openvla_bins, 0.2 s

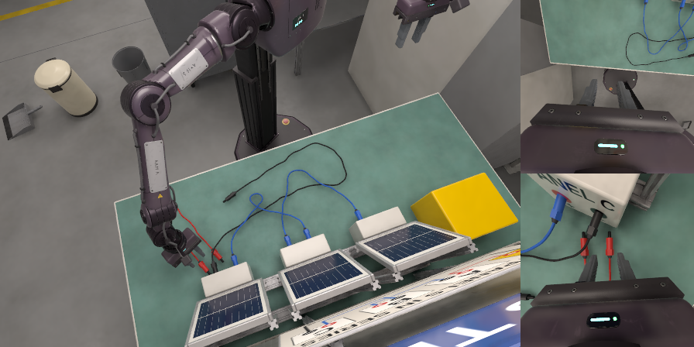R -213 283 1010, 31 58 75, -67 69 -25, 36. L 379 -343 779, 8 46 88, -94 33 -8, 36. Base. Camera 1092, -6 -38 -92

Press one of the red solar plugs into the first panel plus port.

123 131 131 128 128 128 84 128 128 128 128 128 128 84 128 128 128
